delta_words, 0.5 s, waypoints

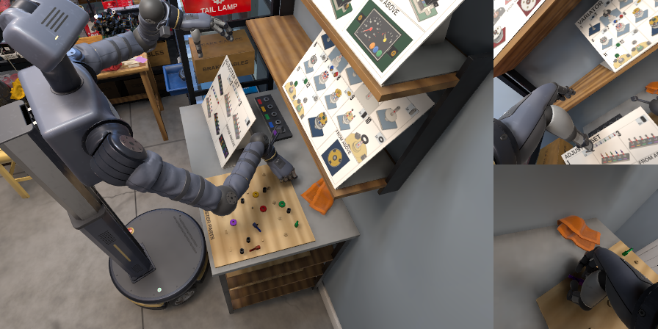R 159 1062 713, 17 97 18, 73 0 -68, 8, tips 17 30 107, 18 63 108, 7 43 74, -10 40 66, -21 39 59. L -111 591 918, 40 91 9, -89 41 -21, 96, tips 15 12 123, 21 -106 124, 4 -106 125, -13 -107 122, -28 -104 102. Base. Camera 1082, -1 81 58, 100 1 0

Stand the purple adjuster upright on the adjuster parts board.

R down 14 tipaway 0 close 1t500500500i500500500m500500500l499500500 L left 1 B500500500
